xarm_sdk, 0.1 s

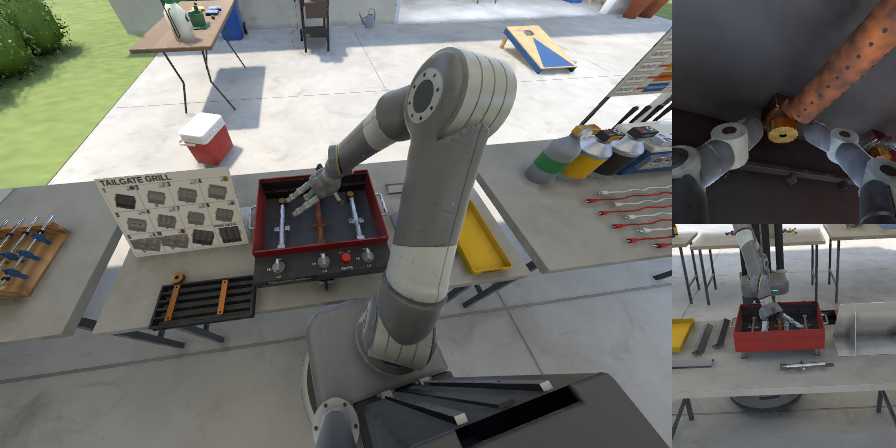R 621 53 93, 36 25 -90, -36 93 11, 36, tips 0 -31 176, 30 124 158, 0 28 178, -30 119 162. Base. Head -15 55. Camera 10 138 774, 55 -15 -82, -26 -97 0
arm.set_servo_cartesian([620.8, 53.2, 93.4, 172.9, 25.2, -161.6])
arm.set_gripper_position(199)
arm.move_thumb(0.0, -30.8, 175.9)
arm.move_index(30.3, 123.6, 157.9)
arm.move_middle(0.0, 28.0, 178.0)
arm.move_ring(-30.3, 118.5, 162.4)
base.move(0.0, 0.0, 0.0)
head.move(-15.0, 55.0)

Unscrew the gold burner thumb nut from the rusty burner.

arm.set_servo_cartesian([620.0, 53.5, 92.7, 173.4, 24.9, -170.8])
arm.set_gripper_position(201)
arm.move_thumb(0.0, -30.7, 176.0)
arm.move_index(30.3, 124.2, 157.3)
arm.move_middle(0.0, 28.4, 178.0)
arm.move_ring(-30.3, 123.1, 157.7)
head.move(-15.2, 55.0)
